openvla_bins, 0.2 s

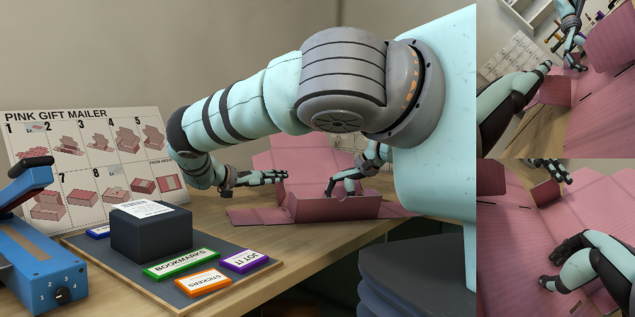R 262 123 1050, -16 98 8, -69 -17 71, 26, tips 13 20 104, 17 59 105, 4 58 105. L 75 107 1054, 50 77 41, -73 62 -29, 24, tips 46 -87 63, 22 -118 84, 4 -129 86. Base. Camera 1118, 1 -98 -17

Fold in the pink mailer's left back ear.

128 128 128 128 128 128 84 128 128 128 128 128 128 128 128 128 128 129 128 128 128 128 77 128 128 128 128 128 128 128 128 128 128 128 128
